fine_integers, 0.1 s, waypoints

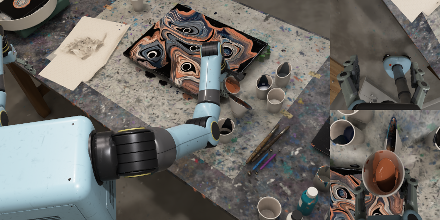R 516 -552 913, 3 -25 -97, -73 65 -20, 49. L 615 241 1045, 0 0 -100, 0 -100 0, 104. Camera -434 -358 2124, 59 4 -81, -9 -99 -11
51598,-55228,91278,12259,-27910,3776,4854,61514,24116,104534,-31410,8,14,10400

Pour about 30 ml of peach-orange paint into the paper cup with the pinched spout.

51667,-55139,91262,12284,-27972,3771,4431,61467,24100,104510,-31409,5,9,10400
